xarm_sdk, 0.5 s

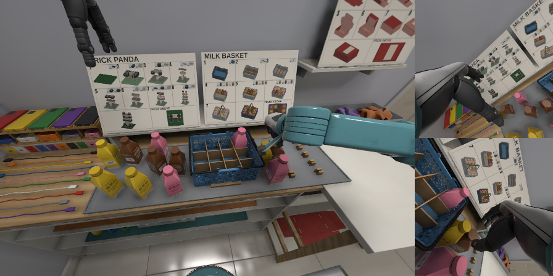R 471 -306 183, 13 -41 -90, 98 -7 17, 46, tips 15 16 124, 21 77 125, 4 77 126. L 542 148 442, 0 0 -100, -100 0 0, 96, tips 15 12 123, 21 -106 124, 4 -106 125. Camera 170 -15 514, 71 -13 -69, -18 -98 0
right.set_servo_cartesian([470.5, -305.8, 182.8, 169.1, 22.9, 81.8])
right.set_gripper_position(410)
right.move_thumb(15.2, 16.1, 124.3)
right.move_index(21.0, 77.3, 125.2)
right.move_middle(4.3, 77.5, 125.6)
left.set_servo_cartesian([542.1, 147.6, 441.9, -180.0, 0.0, -90.0])
left.set_gripper_position(850)
left.move_thumb(15.2, 12.0, 123.1)
left.move_index(21.2, -105.7, 124.2)
left.move_middle(4.1, -106.2, 125.3)

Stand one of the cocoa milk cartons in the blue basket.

right.set_servo_cartesian([474.9, -316.2, 159.8, 169.2, 22.9, 81.8])
right.set_gripper_position(412)
right.move_thumb(15.2, 15.8, 124.3)
right.move_index(21.0, 76.8, 125.2)
right.move_middle(4.3, 77.1, 125.6)
left.set_servo_cartesian([542.4, 147.8, 441.7, -180.0, 0.0, -90.0])
